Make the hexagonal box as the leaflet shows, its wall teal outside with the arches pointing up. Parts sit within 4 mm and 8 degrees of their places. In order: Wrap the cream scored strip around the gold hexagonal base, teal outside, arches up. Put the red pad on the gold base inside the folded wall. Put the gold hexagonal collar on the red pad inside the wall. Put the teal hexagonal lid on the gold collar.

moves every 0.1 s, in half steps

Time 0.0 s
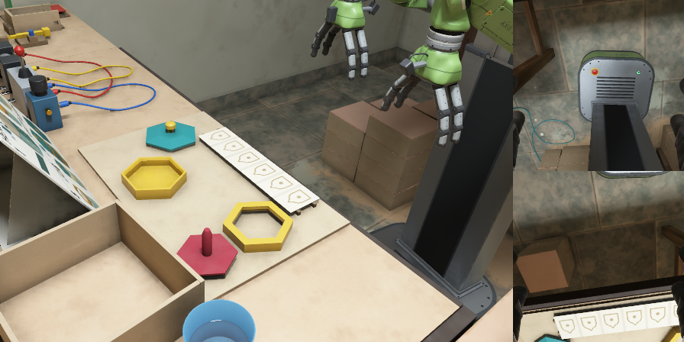C535 R558603514501600500550499414126t518426647i518574647m482574647r482426647e618568554 L589603447499600501450499586126t518574647i518426647m482426647r482574647e659567465

R502500501 L502500501
B502497501
B507490504
B515480507
B523470511
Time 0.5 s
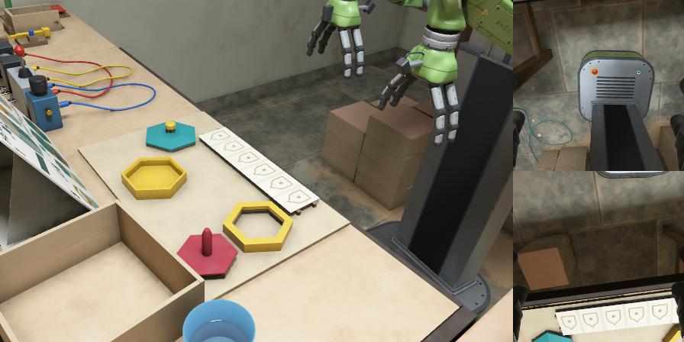C535 R554603515500600500552500414126t518426647i518574647m482574647r482426647e614568556 L585603449498600501448498586126t518574647i518426647m482426647r482574647e655567467

B530462514
B535455517
R493502501 L493500501 B539449519
B542446521
B542446521
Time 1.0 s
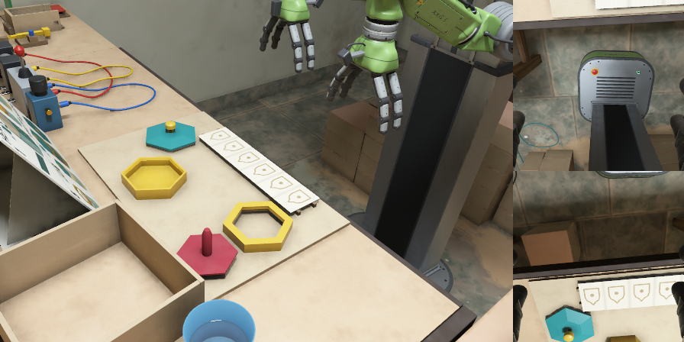C535 R527603520501600500556499417126t518426647i518574647m482574647r482426647e584568564 L562603455499600501444499583126t518574647i518426647m482426647r482574647e631567477

B541447520
B539450519
B535454517
B530461514
B523470511
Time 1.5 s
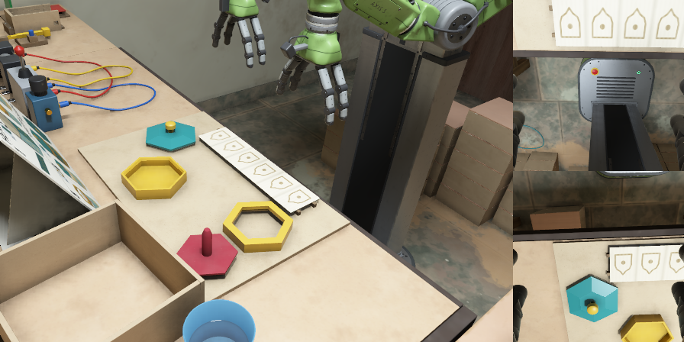C535 R496604523502600500562499421126t518426647i518574647m482574647r482426647e552568571 L535604461500600500438499579126t518574647i518426647m482426647r482574647e605567487

B516479508
B508489504
hold
hold
hold
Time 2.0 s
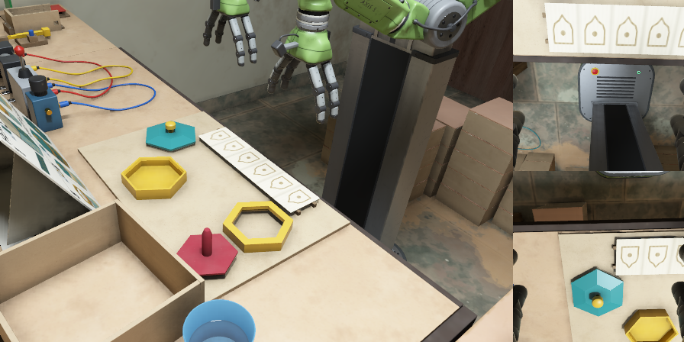C535 R492603523501600500563499422126t518426647i518574647m482574647r482426647e545568572 L532603462499600501437499578126t518574647i518426647m482426647r482574647e599567489

hold
hold
hold
hold
hold
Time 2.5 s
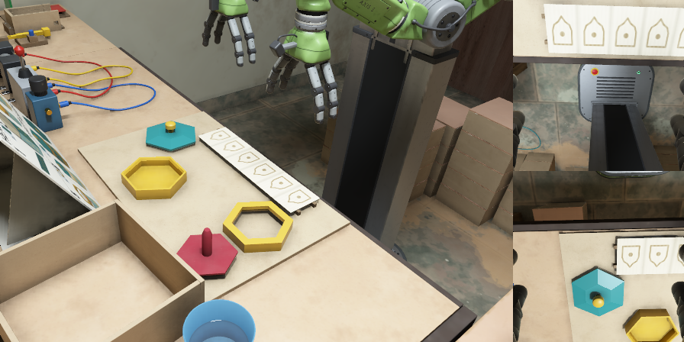C535 R491603523501600500563499422126t518426647i518574647m482574647r482426647e545568572 L531603462499600501437499578126t518574647i518426647m482426647r482574647e599567489

hold
R502508489500488500500t500504500i500496500m500496500r500504500 L503510492500488500500t500496500i500504500m500504500r500496500
R498522477500474500500t500509500i500491500m500491500r500509500 L501524484500472500500t500490500i500510500m500510500r500490500
R496544456500444500500t500512500i500488500m500488500r500512500 L500544471500444500500t500488500i500512500m500512500r500488500
R491562441500414500500t500510500i500489500m500489500r500511500e485522487 L500560461500416500500t500490500i500511500m500511500r500489500e493540496
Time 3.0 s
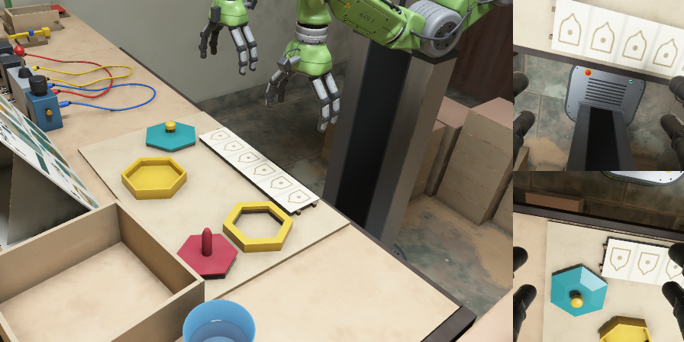C535 R491610517501600501582499442111t518437647i518563647m482563647r482437647e542571570 L532610457499600501418499557110t518563647i518437647m482437647r482563647e598571488

R492570430499394502500t500507500i500489500m500489500r500511500e488504489 L500570454499396502500t500493500i500511500m500511500r500489500e494538494
R493572425498386503500t500506500i500489500m500489500r500511500 L499572451498388503500t500494500i500511500m500511500r500489500
R494570426494382508500t500505500i500489500m500489500r500511500 L501572452496386509500t500495500i500511500m500511500r500489500
R494570433493384514500t500506500i500496500m500496500r500504500 L501574455493388514500t500494500i500504500m500504500r500496500
R500576447491402520500t500507500i500496500m500496500r500504500 L503578466492402519500t500493500i500504500m500504500r500496500
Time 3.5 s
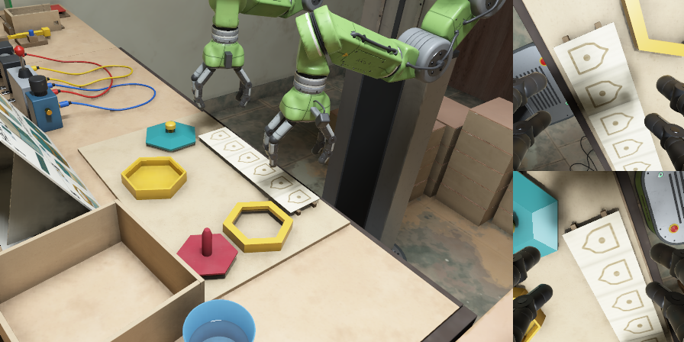C535 R489629500495600499593505537088t518446647i518550647m482550647r482450647e537575563 L531629445494600496407493465088t518554647i518450647m482450647r482550647e597585487

R506580463489424524500t500501500i500496500m500496500r500504500 L503576478492420523500t500499500i500504500m500504500r500496500
R508566481488452518500t500510500i500478498m500478498r500522498 L503562492491450520500t500490500i500522498m500522498r500478498
R503546495489478512500t500501500i500499500m500499500r500501500 L503544499493476514500t500499500i500501500m500501500r500499500
R502524501493494507500t500507500i500495500m500495500r500506500 L502522504494494508500t500493500i500505500m500505500r500494500
Rt500499499i500510500m500510500r500490500e504534505 Lt500501499i500490500m500490500r500510500
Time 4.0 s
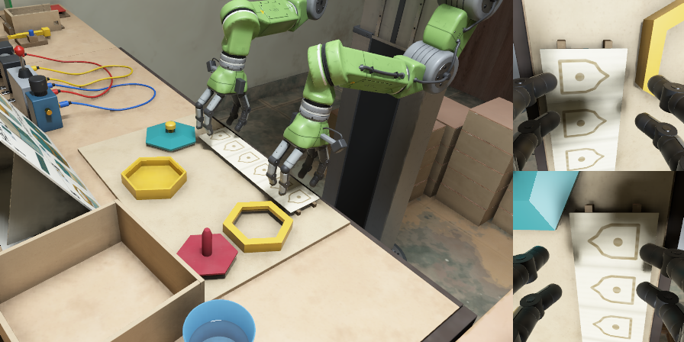C535 R490641496485598489577518561072t518453647i518542647m482542647r482459647e540581567 L532641443484598487424480439072t518546647i518458647m482458647r482541647e604594492

Re500530500
Lt500502500i500494500m500494500
Rt500499500i500503500m500503500
hold
Rr500499500
R502498504
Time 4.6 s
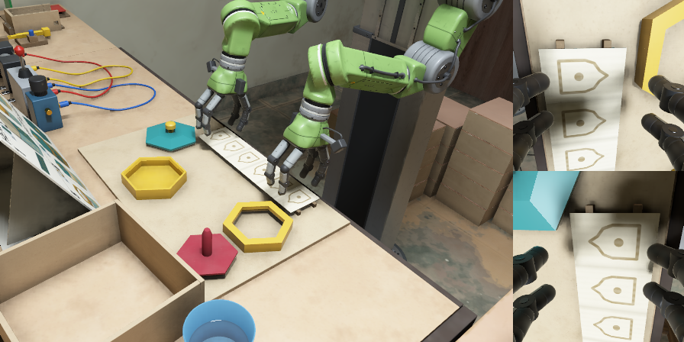C535 R490641496485598489577519561080t518452646i518548647m482548647r482453646e540583568 L531641443484598487424479439079t518548647i518452647m482452647r482547646e604594492

R502498504 L503498502
hold
hold
hold
R525502471 L485504519
R546508439 L470510538
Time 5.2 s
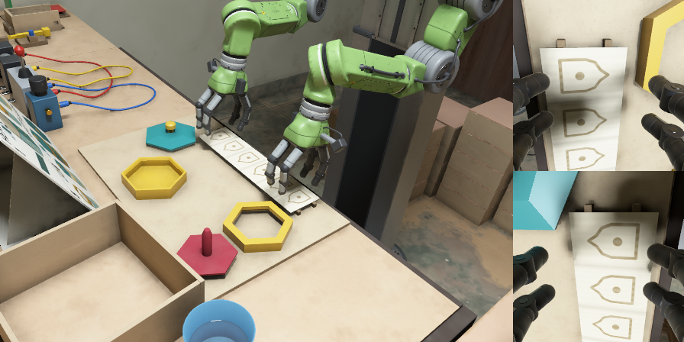C535 R491642495485598489577519561080t518452646i518548647m482548647r482452646e540583567 L531641444484598487424479439079t518548647i518452647m482452647r482547646e604594492

R560514422 L465514544
R559518424e486522457 L470518538500500500500e497500498
R547522445 L479522527
R528522469 L489524517
R512518489 L496520509
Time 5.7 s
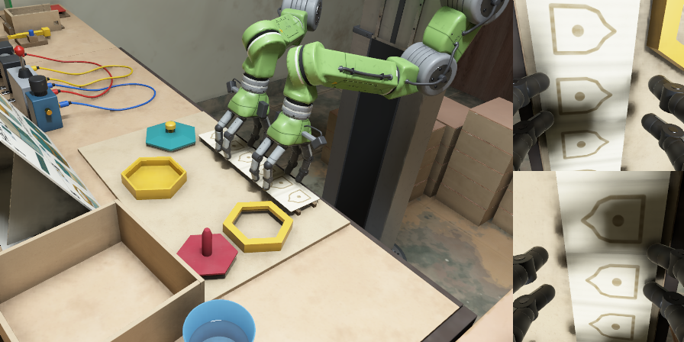C535 R503647479485598490577518561080t518452646i518548647m482548647r482452646e537587559 L524646452485598487424480439079t518548647i518452647m482452647r482547646e603594491

R504512498 L499514504
hold
hold
hold
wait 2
R499500502
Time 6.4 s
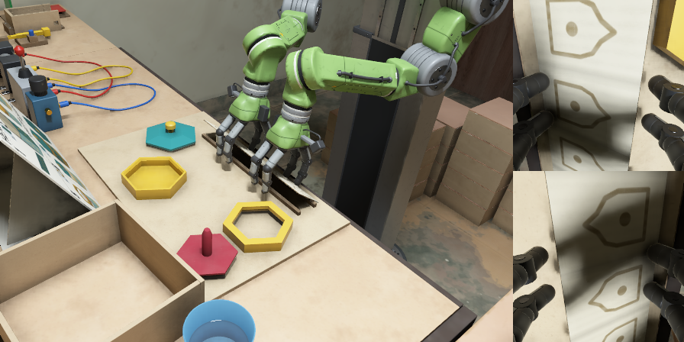C535 R504648479485598489577518561080t518452646i518548647m482548647r482452646e537587559 L524648452484598487424480439079t518548647i518452647m482452647r482547646e603595491

hold
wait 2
R507500504499500502500t500505500i500495500m500495500r500505500 L508500506499500502500t500495500i500505500m500505500r500494501
R514500507497500505500t500508500i500492500m500492500r500508500 L514500512498500503500t500492500i500507500m500507500r500492501
R520500513493498510500t500512500i500488500m500488500r500512500 L519500515493500507500t500488500i500512500m500512500r500488500
R520498516489500512500t500511500i500488500m500488500r500512500 L519498518489500512500t500489500i500512500m500512500r500488500
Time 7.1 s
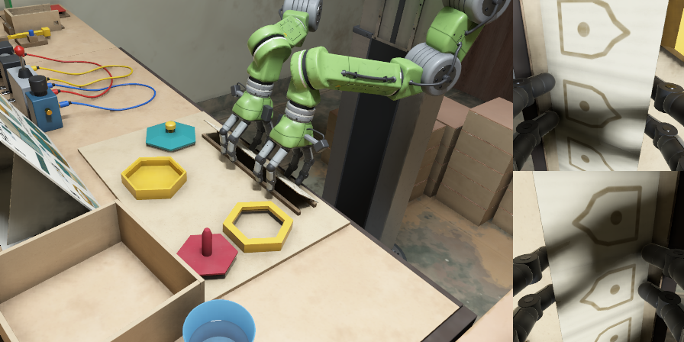C535 R505649480482598487576522561066t518459646i518541647m482541647r482459646e539588562 L525649454482597485424476439066t518540647i518458647m482458647r482540647e607595493

R520498516491500510500t500511500i500488500m500488500r500512500 L519496518489500512500t500489500i500512500m500512500r500488500
R520498516493500510500t500503500i500495500m500495500r500505500 L520498516493500510500t500494499i500509499m500509499r500491499
R517498514498500503500t500516496i500477494m500477494r500523494 L517498514t500481495i500527492m500527492r500473492
R514498512t500503500i500497500m500497500r500503500 L515498513500500500500t500496500i500503500m500503500r500497500
R507498507t500504501i500496501m500496501r500504501 L509498508501500498500t500497501i500503501m500503501r500498501
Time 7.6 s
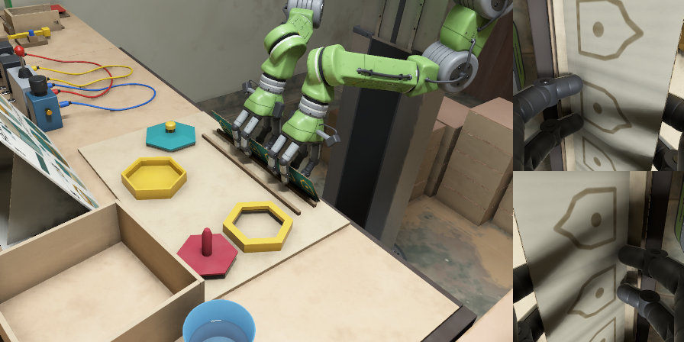C535 R510648483477596482575529560033t518474645i518523645m482523645r482477645e541588570 L530648457476595480426468441027t518523645i518480644m482480644r482519644e617594496

Rt500501502i500502503m500502503r500498503 Lt500500501i500500502m500500502r500500502
R502498501i500498501m500498501 Lt500486495i500520493m500520493r500479493
Rt500510497i500485495m500485495r500515495 Lt500499500i500501500m500502500r500498500
Rt500520492i500470487m500470487r500530487 Lt500502502i500495502m500495502r500506502
Rt500499500i500501500m500501500r500498500 Lt500507503m500488504r500514504
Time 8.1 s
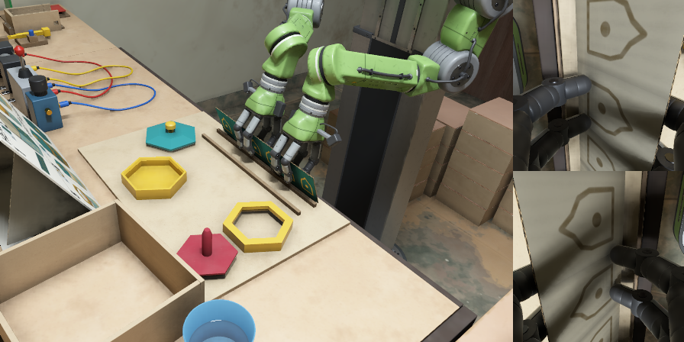C535 R510648484477596482575529560011t518484644i518512643m482512643r482489643e541588570 L530648458476595480426469440020t518520645i518483645m482484645r482516645e617594496

Rt500493503i500511504m500511504r500489504 Lm500494502r500508502
Ri500518506m500518506r500483506 Lr500503500
Ri500509503m500509503r500492503
Ri500502501m500502501r500498501
Rm500499500 L498492499503500495500t500505500i500495500m500495500r500504500
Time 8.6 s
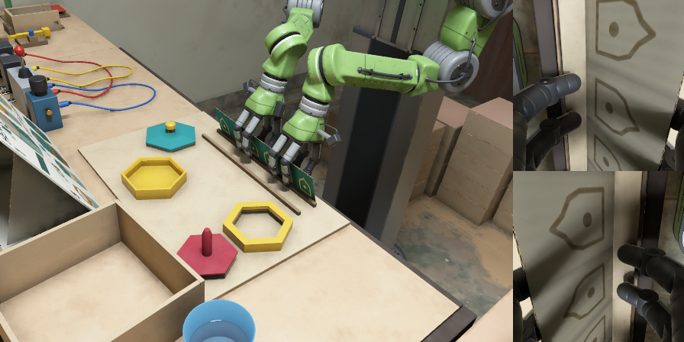C535 R510648484477596482575529560030t518478647i518524647m482524647r482476647e541588570 L530648458476595480426469440028t518523646i518478647m482477647r482523646e617594496

L494476494511500483500
L488460489520500475500t500504500m500496500
L486456488526500469500
L485462487527500467500
L487474491522500471500
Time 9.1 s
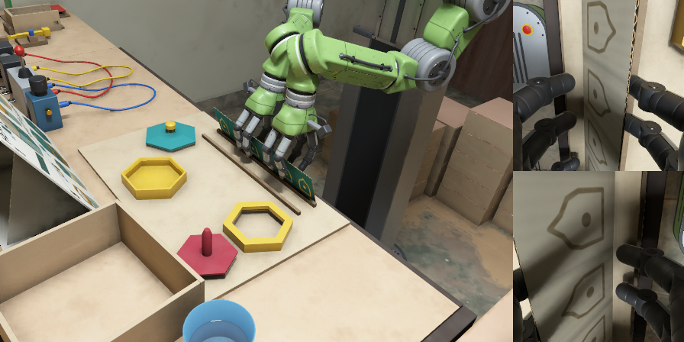C535 R510648484477596482575529560029t518477647i518522647m482523647r482477647e541588570 L528640456496600497422495438038t518527646i518473647m482473647r482527646e599591489

L493484496516500480500t500496500i500505500m500505500r500496500
L500492500508500488500t500495500
L502496501t500492500i500505500m500505500r500495500
Lt500495500i500505500m500505500r500495500
L501500503t500495500i500505500m500505500r500496500
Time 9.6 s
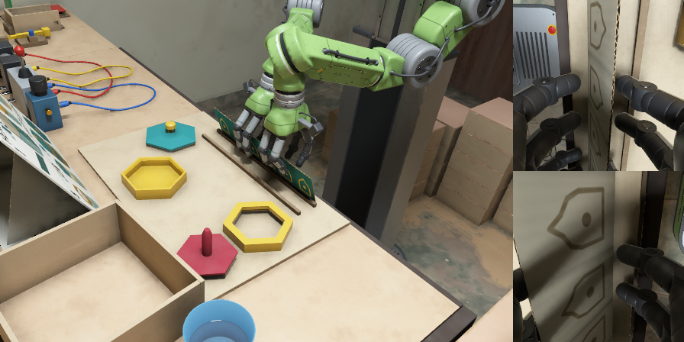C535 R510648484477596482575529560029t518477647i518522647m482523647r482477647e541588570 L528638456506600504422507438025t518520646i518478647m482478647r482522646e592588486

Lt500495500i500505500m500505500r500496500
R501492503503500495500t500496500i500504500m500503500r500497500 Li500505500m500505500r500496500
R501474503511500488500t500495500i500505500m500505500r500495500 Lt500495500i500505500m500505500r500496500
R500458500515500481500 Lt500496500i500505500m500505500r500496500
R494450494518500476500 Lt500496500i500505500m500505500r500496500
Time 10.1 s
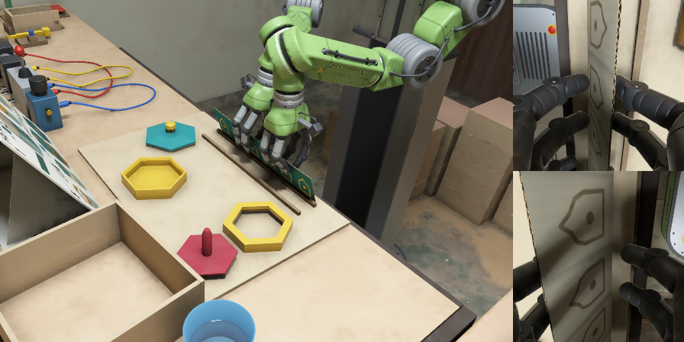C535 R510644484484598488577520561037t518473647i518526647m482527647r482473647e540586566 L527638456506600504422507438011t518513646i518486647m482486647r482516646e592588486

R490456491520500475500 L502496501t500496500i500505500m500505500r500496500
R491470492517500478500 L503494499t500496500i500505500m500505500r500495500
R494484494513500485500t500505500i500495500m500495500r500505500 L503494499t500496500i500505500m500506500r500495500
R498492499507500493500t500507498i500490497m500490497r500511497 L502494501t500495500i500505500m500506500r500495500
Rt500501500i500498500m500498500r500503500 L502494504t500495500i500505500r500495500
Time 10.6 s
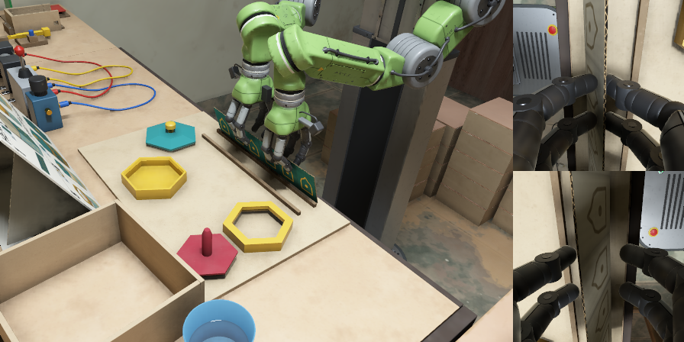C535 R509637483500600500578500563031t518476646i518523647m482524647r482476647e535582554 L528637455506600504422507438000t518508647i518492647m482493647r482510647e592588486

Rt500504500i500496500m500496500r500505500 L504494505t500501500i500501499m500501499r500495500
Rt500503501i500497501m500497501r500503501 L506496506t500496498i500507497m500507497r500495498
R502498501r500505500 L507498507t500484491i500524486m500525486r500479488
Rt500505500i500495500m500495500r500506500 L506500506t500473483i500537474m500538473r500466476
Rt500505500i500495500m500495500r500506500 L505500503t500469479i500541467m500542466r500461469
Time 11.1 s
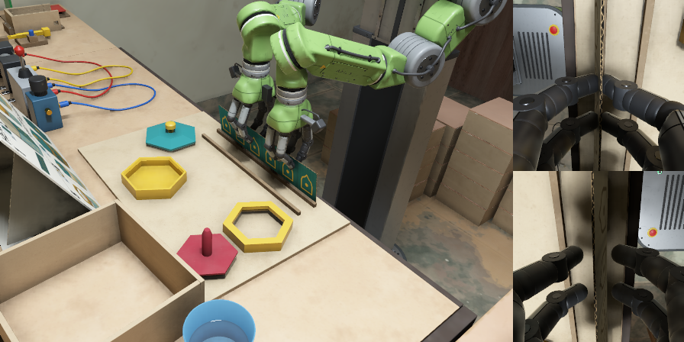C535 R509637483500600501578500563021t518481647i518518647m482518647r482483647e535582554 L529637457506600504422507438000t518506646i518494646m482495646r482507646e593588486

Rt500505500i500495500m500495500r500505500 Lt500470480i500541469m500541467r500461470
Rt500505500i500495500m500495500r500506500 Li500540469m500541468r500462471
Rt500505500i500495500m500495500r500506500
Rt500505500i500495500m500495500r500506500
Rt500505500i500495500m500495500r500506500
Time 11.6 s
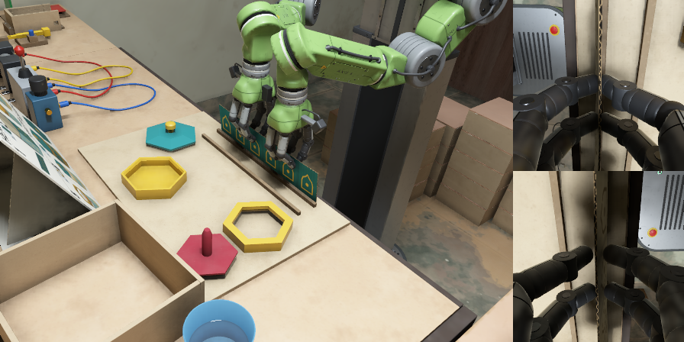C535 R509637483500600501578500563006t518489647i518511647m482511647r482491647e535582554 L529637457506600504422507438000t518505646i518494646m482495646r482506645e593588486

Rt500505500i500495500m500495500r500505500
Rt500505500i500495500m500495500
Rt500504498i500493497m500493497r500508496
Rt500515491i500476486m500476486r500525485
Rt500525483i500463473m500463473r500538471
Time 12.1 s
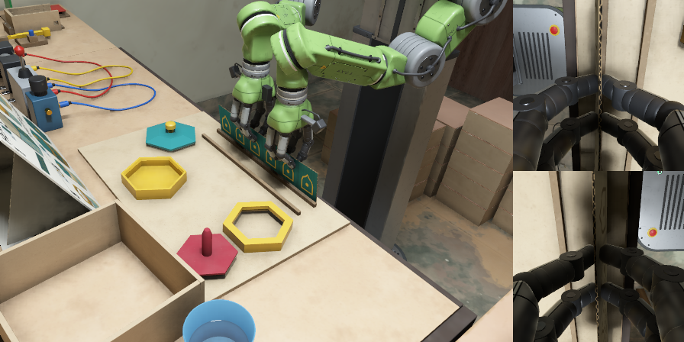C535 R509637483500600501578500563000t518494646i518507647m482507646r482494647e535582554 L529637457506600504422507438000t518505646i518494646m482495646r482506645e593588486

Rt500529480i500459468m500460468r500542466
R500496500501500498500t500528481i500460470m500461470r500541467
R500492500502502497500i500461470 L502494501500498500500
R497486498503508495500 L500486500500492500500
R492480494506516492500 L497482501500484500500
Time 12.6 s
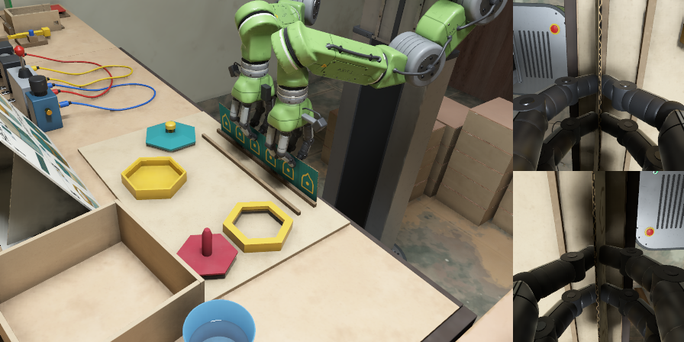C535 R509636483502600503579497561000t518495645i518506646m482506645r482495646e535581553 L529636457506600504424507436000t518505646i518494646m482495646r482506645e593587486

R488480489507526490500 L496482499500474500500
R483488486504534493500 L493488500500464500500
R482494483501538496500 L490494501500460500500
R484496484499538497500 L491498503500462500500
R490496491498528499500 L492498504500474500500
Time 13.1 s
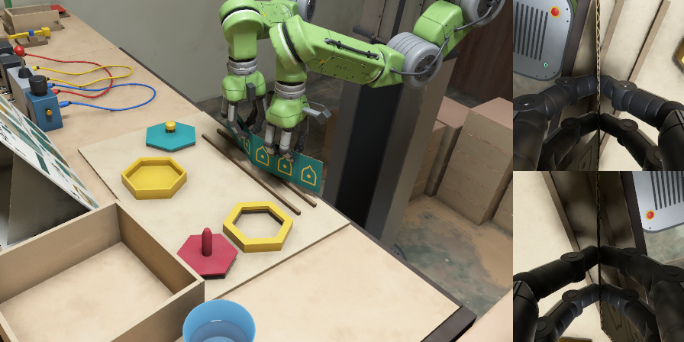C535 R505633479508600505593490536000t518495645i518506645m482507646r482496646e531579546 L527633456505600505445507417000t519505646i518494646m482495646r482506645e591588485

R497496498498506499500 L499500502502494501500
R504498505498488499500 L503502499502514501500
R506502509498476499500 L505504496500526500500
R506504509499474502500 L504506498500528500500
R506506506500480500500 L504506498500520500500
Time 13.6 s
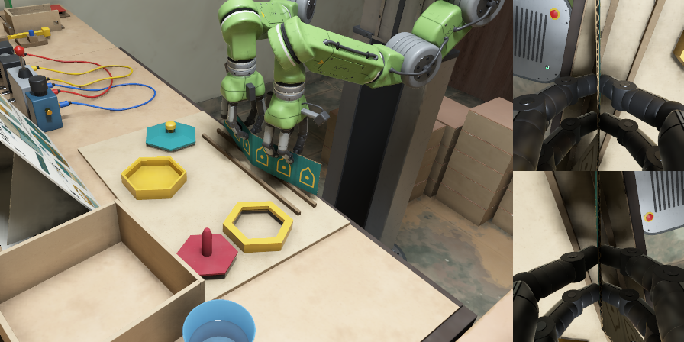C535 R505634479508600505589491544000t518495645i518506646m482507646r482496646e531579546 L527634456505600505438508422000t519505646i518494646m482495646r482506645e591587485

R504506505498490499500t500517490i500474484m500473484r500527483 L501506498
Rt500503499i500495498m500495498r500505498
Rt500499500i500501500m500501500r500499500 L502500501
Rt500499500i500501500m500501500r500499500
Rt500498499i500501499m500501499r500499499
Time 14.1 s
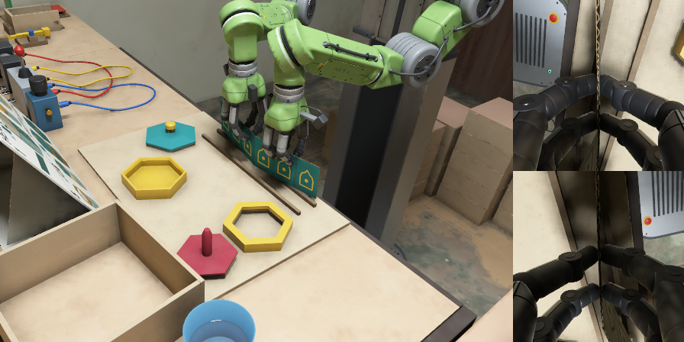C535 R505634480508600505587491548000t518493646i518509646m482510647r482494647e531580547 L527635455506600505435508425000t518505646i518494646m482495646r482506645e591588485

Rt500498499i500501499m500501499r500498499
Rt500492500i500507500m500507500r500490500
Rt500490501i500509500m500509500r500488500
Rt500493502i500507501m500507501r500491501
Rm500503500
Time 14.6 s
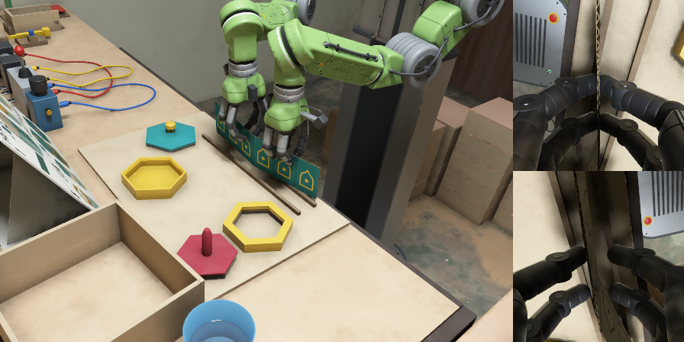C535 R505634480508600505587490548017t518484646i518516646m482517646r482483646e531580547 L527635455506600505435508425000t519505646i518494646m482495646r482506645e591588485

R499498504t500499501
R494498516 L501500503498502499500
R488498525 L501500503497502498500
R483500537
R479500539t500505500i500496500m500496500r500505500
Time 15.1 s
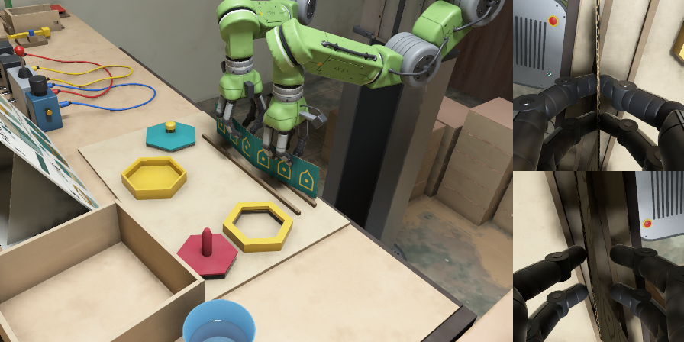C535 R503634484508600505587490548019t518483647i518517646m482517646r482482647e532580550 L527635455507600504434507425000t519505646i518494646m482495646r482506645e591587485

R480498537t500506500i500495500
R484496530t500506500m500496500r500505500
R492496519t500506500i500495500m500496500r500506500 L500498500
R497498508t500506500i500495500m500496500r500505500
R499502504t500504499i500495500m500496500r500506499
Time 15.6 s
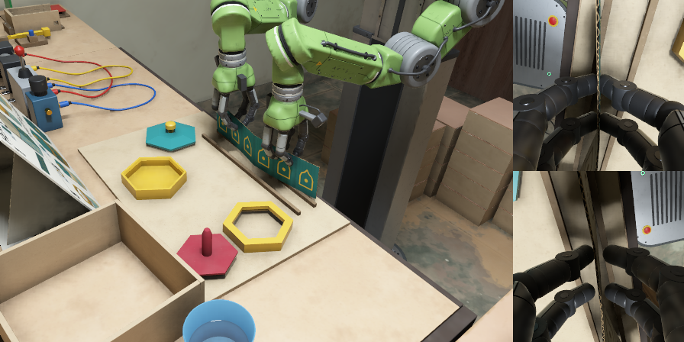C535 R499634490508600505587491548006t518490647i518512647m482513646r482489647e532580554 L527635455507600504434507425000t519505646i518494646m482495646r482506645e590587485

Rt500500499i500495500m500496500r500506500
R503502502i500495500m500501500
R504500501t500510496i500488495m500488495r500511495
Rt500523489i500474484m500473485r500526483
R503500499t500532480i500463471m500461472r500538470
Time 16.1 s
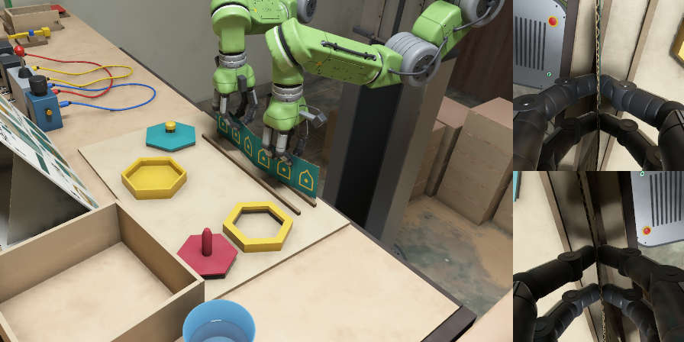C535 R499634490508600505587491548000t518492646i518506646m482509646r482495646e532580554 L527635455507600504434507425000t519505646i518494646m482495646r482506645e590587485

Rt500530480i500462469m500461471r500537470
hold
Rm500462472
L501498503500498500500
R502496501500506500500 L502498501500494500500
R502496501500512500500 L502496501502488501500
